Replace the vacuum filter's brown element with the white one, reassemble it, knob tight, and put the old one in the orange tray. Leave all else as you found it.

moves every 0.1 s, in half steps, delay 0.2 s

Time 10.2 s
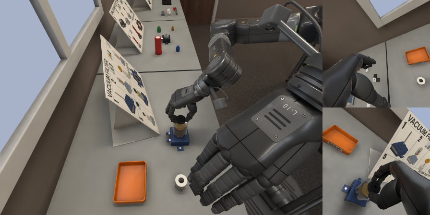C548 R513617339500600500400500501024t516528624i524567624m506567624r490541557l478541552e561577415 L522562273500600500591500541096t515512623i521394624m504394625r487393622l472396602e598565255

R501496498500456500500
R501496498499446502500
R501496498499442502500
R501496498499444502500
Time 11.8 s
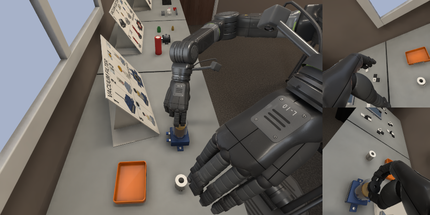C548 R513617340500600500488500401024t516528623i524567624m506567624r490543556l478542551e563574421 L522562273500600500591500541096t515512623i521394624m504394625r487393622l472396602e598565255

R505496497500444500500
R505496497500442500500
R505496497500442500500
R505496497500442500500
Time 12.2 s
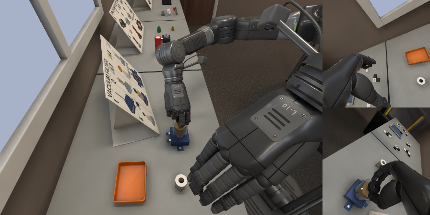C548 R513617340500600500527500404024t516528623i524567624m506567624r490543556l478542551e559574412 L522562273500600500591500541096t515512623i521394624m504394625r487393622l472396602e598565255

R505496497500444500500
R505496497502444501500
R507498498502444501500
R507496498502454499500
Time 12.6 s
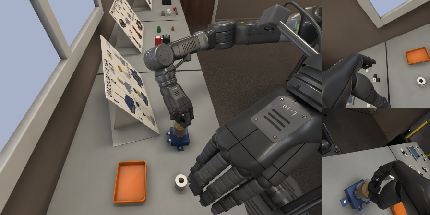C548 R513617340500600499563500423024t516528623i524567624m506567624r490543556l478542551e555574401 L522562273500600500591500541096t515512623i521394624m504394625r487393622l472396602e598565255

R507496498501476498500
hold
hold
R506498500502500501500t503534486i497484495m500486495
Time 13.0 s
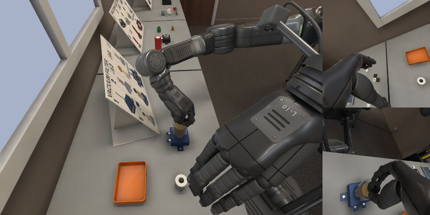C548 R513617340500600499581500441024t516528624i524567624m506567624r490543556l478542551e553573395 L522562273500600500591500541096t515512623i521394624m504394625r487393622l472396602e598565255

R504498501502506501500t501512497i499495499m500495499
R504498501502536501500t500499500i500501500m500501500e509500536
R504498501500570500500
R503500503500586500500t501499500i500502500m500501500
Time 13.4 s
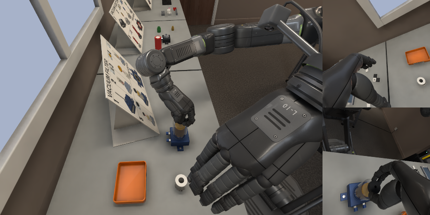C548 R513617340500600500574500433027t515526624i524568625m506568625r490543556l478542551e554573398 L522562273500600500591500541096t515512623i521394624m504394625r487393622l472396602e598565255

R504498501500590500500t501499500i500502500m500502500
R502498499500592500500t501494500i500506500m500505500r500499501l500499501
R502496499498592499500t500490500i500510500m500510500r500499502e536490572
R502496499498592501500t499492500i500507500r500498506l501498505
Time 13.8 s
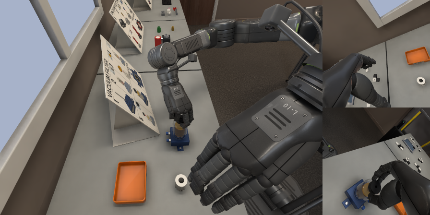C548 R513617340500600501521501402033t516523624i524572625m506572625r490543556l478542551e560574415 L522562273500600500591500541096t515512623i521394624m504394625r487393622l472396602e598565255

R504496499499590502500t499496500i500502500m500503500r500499504l501499504
R507498498499588502500i499499501m500498501r500497504l501499506
R505498497498586501500r500498503
R505498497498588499500m500499500r500499503l501499503
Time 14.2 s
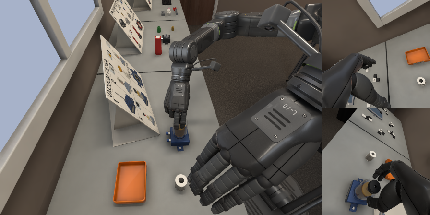C548 R513617340500600501464501407048t515516624i524578625m506579625r490541561l478540555e566571426 L522562273500600500591500541096t515512623i521394624m504394625r487393622l472396602e598565255

R503496497500590500500l500500502
R503496497500590500500r500500502l500500501
R501498496500590500500r500501502
R501498496500592500500
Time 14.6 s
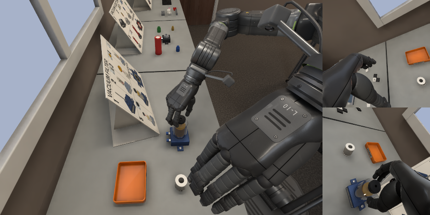C548 R514617339500600500412500453047t515516624i523577626m506577625r490539564l478539559e566573424 L522562273500600500591500541096t515512623i521394624m504394625r487393622l472396602e598565255

R503496497502588501500
R502496499502558501500
R502496499502524501500
R504498501
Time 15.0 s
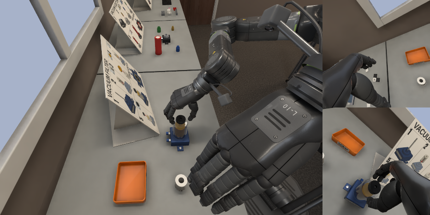C548 R514617339500600499400500505047t515516624i523577626m506577625r490540566l478539559e560577414 L522562273500600500591500541096t515512623i521394624m504394625r487393622l472396602e598565255

hold
hold
hold
Rt500504501i500495500m500496501
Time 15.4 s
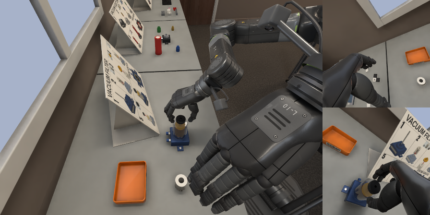C548 R514617339499600500401499510047t515516624i523577626m506577625r490540566l478539559e560577413 L522562273500600500591500541096t515512623i521394624m504394625r487393622l472396602e598565255

hold
Rt500505500i500494500m500495500
Rt500505500i500494500m500494500
Rt500505500i500494500m500494500
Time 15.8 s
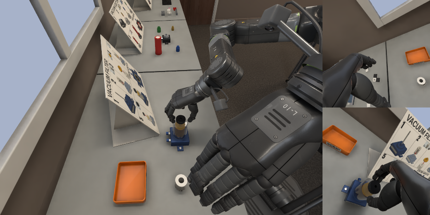C548 R514617339500600500401500510038t515520625i523572626m506573626r490540566l478539559e560577413 L522562273500600500591500541096t515512623i521394624m504394625r487393622l472396602e598565255

Rt500504500i500499500m500494500
Rt500505500m500499500
Rt500505500m500500499
Rt500505499i500495499m500495498
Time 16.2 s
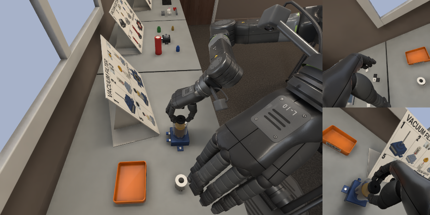C548 R513617339500600500401500510030t515524625i523570626m506569626r490540566l478539559e560577413 L522562273500600500591500541096t515512623i521394624m504394625r487393622l472396602e598565255

Rt501517495i499487497m500488496r500500498l501500498
Rt503529489i498481494m500482493r500500497
Rt504533487i498480494m499481492r500500497l501500497
R504496499500488500500t504534486m499481492r500500497
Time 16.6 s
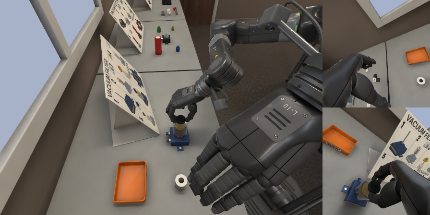C548 R513617339500600500401500510026t515527624i524568626m506568625r490540564l479539558e560577413 L522562273500600500591500541096t515512623i521394624m504394625r487393622l472396602e598565255

R502496499500460500500r500500497l501500498
R502496499500438500500t504533486r500500497l500500498
R504496499500430500500r500500497l500500498
R504496499500428500500
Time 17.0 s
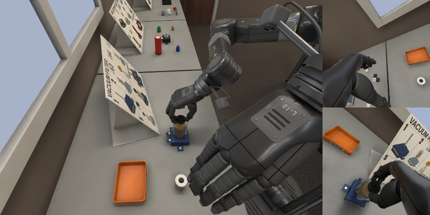C548 R513617339500600500400500492025t515527624i525568626m506567625r490540561l479539556e563576418 L522562273500600500591500541096t515512623i521394624m504394625r487393622l472396602e598565255

R504496499498428499500i496480493r500501497l500501498
R504494499498426499500
R504494499500428500500
R502494499500428500500r500501499l500501498
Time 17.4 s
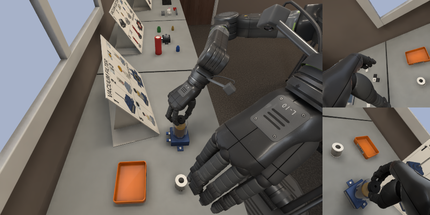C548 R514617340500600500422500438025t516528624i524568626m505567625r490540558l479540553e567573426 L522562273500600500591500541096t515512623i521394624m504394625r487393622l472396602e598565255

R504494499500428500500
R504494499498426499500
R504494499500428500500r499501499l500501500e484500477
R504494499500428500500
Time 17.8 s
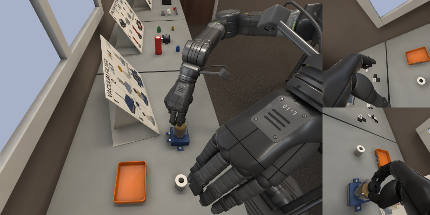C548 R513617340500600500457500410025t516528624i524568626m505567625r490541557l478541551e566573425 L522562273500600500591500541096t515512623i521394624m504394625r487393622l472396602e598565255

R504494499500428500500
R504494499500428500500
R504494499500428500500
R504492499500428500500
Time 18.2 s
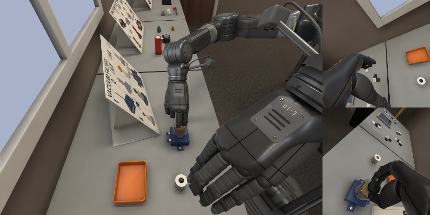C548 R513617340500600500508500400025t516527624i524568626m505567625r490542556l478542551e561574417 L522562273500600500591500541096t515512623i521394624m504394625r487393622l472396602e598565255

R504492499502428501500
R504492501502428501500
R504494501502428501500
R504492501502440501500e478480436
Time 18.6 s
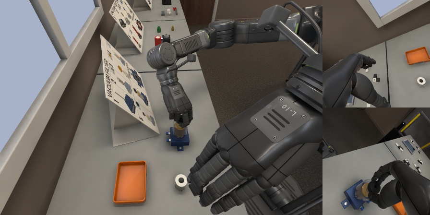C548 R513617340500600500557500418025t516527624i524568625m505567625r490542556l478542551e555574403 L522562273500600500591500541096t515512623i521394624m504394625r487393622l472396602e598565255

R504492501500468500500
hold
hold
R504492501501500502500
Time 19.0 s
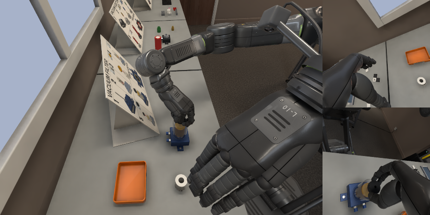C548 R513617340501600499581499441025t516527624i524568625m505566625r490542556l478542551e553572395 L522562273500600500591500541096t515512623i521394624m504394625r487393622l472396602e598565255

hold
hold
Rt501520494i499489497m500490497r500501500
Rt500502500i500499500m500499500r500500499
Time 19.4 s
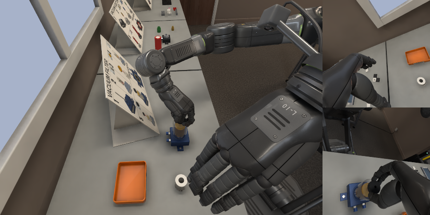C548 R513617339500600500581500442025t516527624i524568625m505566625r490542556l478542551e553572395 L522562273500600500591500541096t515512623i521394624m504394625r487393622l472396602e598565255

Rt500499500i500501500m500501500r500499500
Rt500499500i500502500m500501500r500499500
Rt500499499m500501499
Rt501498499i500502499m500502499r500501500
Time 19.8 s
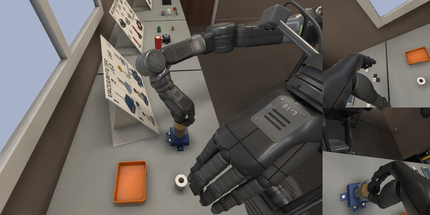C548 R513616340500600500581500442029t515525625i524569626m505569626r490542556l478542551e553571395 L522562273500600500591500541096t515512623i521394624m504394625r487393622l472396602e598565255

Rt500492500i500507500m500507499r500500503l500499501
Rm501509499r500499504l501498505
Rt499495500i500504500m501505500r500498507l500499503
Rl501499505
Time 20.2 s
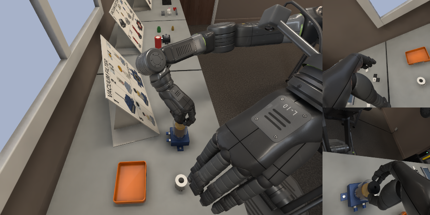C548 R513616340500600500581500441039t516520624i524574625m505574625r490541558l478541552e553571395 L522562273500600500591500541096t515512623i521394624m504394625r487393622l472396602e598565255

R502498499500516500500r500500504l501499504
R504500499500550500500m500499500r500500502
R504500501500578500500r500500502l500500502
R503498503500586500500l500500501
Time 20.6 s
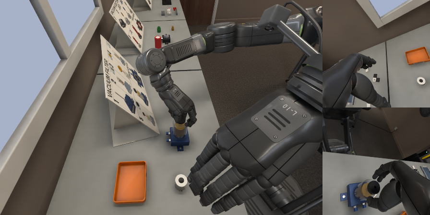C548 R513616340500600500571500429045t515517624i524576625m506577625r490540565l479539558e554573400 L522562273500600500591500541096t515512623i521394624m504394625r487393622l472396602e598565255

R504496501500588500500e537502583
R504496499498590499500
R505496497498590501500
R505498497499588502500
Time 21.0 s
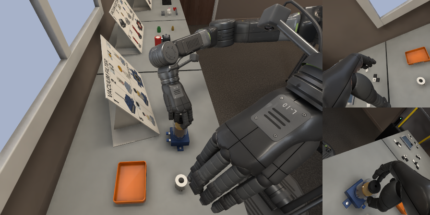C548 R513617340500600501523501403044t515517624i524576625m506576625r490540566l479539559e561574416 L522562273500600500591500541096t515512623i521394624m504394625r487393622l472396602e598565255

R505498497499588502500
R505498497498588499500
R505498497498588499500
R505498497498588499500
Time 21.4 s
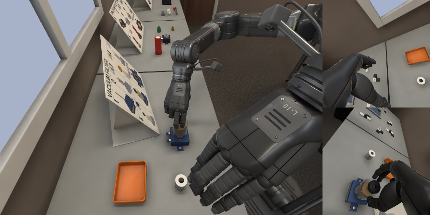C548 R513617340500600501460501408044t515517624i524576625m506576625r490540566l479539559e567572426 L522562273500600500591500541096t515512623i521394624m504394625r487393622l472396602e598565255

R503498497500590500500e491502487
R501496496500588500500
R501494496499590502500
R502498499502590501500
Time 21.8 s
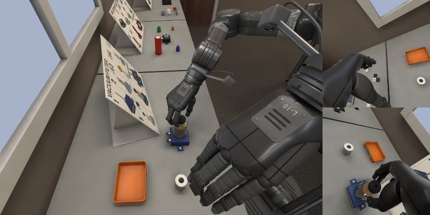C548 R514617339500600500410500456044t515517624i524576625m506576625r490540566l479539559e565572424 L522562273500600500591500541096t515512623i521394624m504394625r487393622l472396602e598564255

R502498499502590501500
R502498499502590501500e466516422
R503498497502572501500
R502498499502538499500
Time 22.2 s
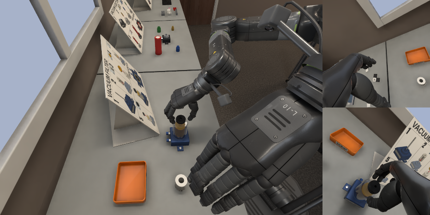C548 R514617339499600499401500512044t515517624i524576625m506576625r490540566l479539559e559577411 L522562273500600500591500541096t515512623i521394624m504394625r487393622l472396602e598565255

hold
L504496501
Rt500505500i499495500m500495500
hold
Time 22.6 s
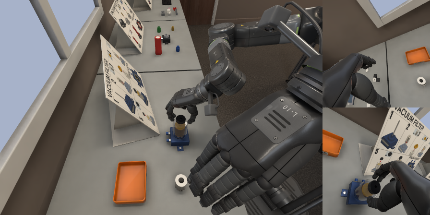C548 R514617339500600500407500536044t515517624i524576625m506576625r490540566l479539559e557577406 L522562273500600500591500541096t515512623i521394624m504394625r487393622l472396602e598565255

Ri500495500m500495500
Rt500503500i500496500m500495500
Rt500503500i500496500m500495500
Rt500503500i500495500m501500500
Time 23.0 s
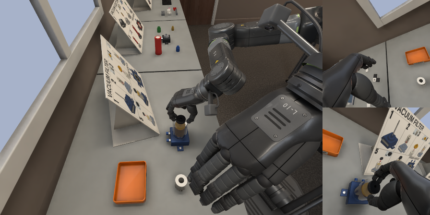C548 R514617339500600500407500536034t515522624i524571625m506570625r490540566l479539559e557577406 L522562273500600500591500541096t515512623i521394624m504394625r487393622l472396602e598564255

Rt500503500i500501500m500501500
Rt500503501i500501500
Rt500504500
Rt500505500
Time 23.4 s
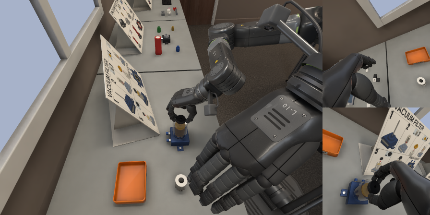C548 R514617339500600500407500536031t515525624i524570626m506570626r490540566l479539559e557577406 L522562273500600500591500541096t515512623i521394624m504394625r487393622l472396602e598564255

Rt500506499i499496499m500496499
R502498499t501518494i499489497m500490496r500501498l500500498
Rt503530488i498483495m499484494r500500497
Rt504533486i498482495m499483493r500500497l501500497
R502496499500486500500r500500497
R502496501500456500500r500500497l501501498
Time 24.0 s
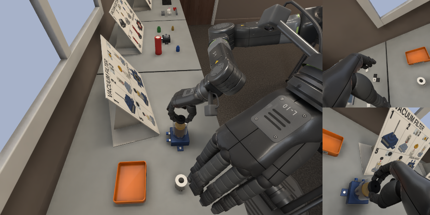C548 R514617339500600500407500536025t515529624i524569625m505568625r490540563l479539557e557577406 L522562273500600500591500541096t515512623i521394624m504394625r487393622l472396602e598564255

R502496501500432500500i498482495r500500497l501501498
R504496501499422502500r500500497l500500498
R502496499498420501500t503532486l500500498e529478562
R502496499498420499500i497482494r500501497l500500498
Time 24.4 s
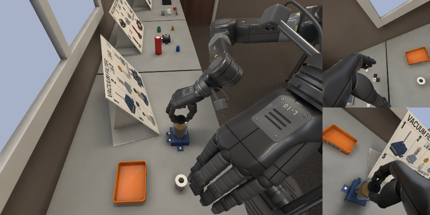C548 R514617339500600500401500488024t516529624i525569625m505568625r490540559l479540554e561575416 L522562273500600500591500541096t515512623i521394624m504394625r487393622l472396602e598564255

R502496499500420500500
R502496499500422500500
R502496499500422500500r500501499l500501499
R502494499500422500500
